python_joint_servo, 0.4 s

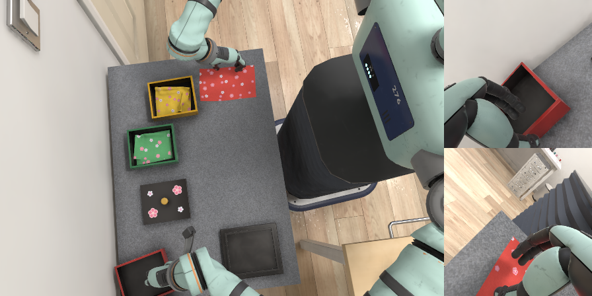R joints 45 57 -52 104 140 -127 -73, 345 -245 32, 0 1 -100, -99 16 0, 41, tips 13 12 105, 18 66 106, 3 66 106. L joints 69 57 -76 88 59 -63 89, 613 248 54, 0 1 -100, -99 -12 0, 31, tips 13 -18 104, 18 -61 105, 4 -63 105. Torso joints 211. Base. Camera 440 169 918, -3 -21 -98, -97 23 -2
right.servo_j([0.790, 0.991, -0.900, 1.818, 2.450, -2.219, -1.275])
right.gripper.move(0.041)
right.move_thumb(0.013, 0.012, 0.105)
right.move_index(0.018, 0.066, 0.106)
right.move_middle(0.003, 0.066, 0.106)
left.servo_j([1.213, 0.997, -1.319, 1.538, 1.037, -1.104, 1.546])
left.gripper.move(0.031)
left.move_thumb(0.013, -0.018, 0.104)
left.move_index(0.018, -0.061, 0.105)
left.move_middle(0.004, -0.063, 0.105)
torso.move(0.211)
base.move(0.000, 0.000, 0.000)

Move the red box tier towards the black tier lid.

right.move_index(0.018, 0.067, 0.106)
left.servo_j([1.197, 0.982, -1.321, 1.517, 1.013, -1.086, 1.545])
left.gripper.move(0.027)
left.move_thumb(0.013, -0.018, 0.105)
left.move_index(0.018, -0.060, 0.106)
left.move_middle(0.004, -0.060, 0.105)
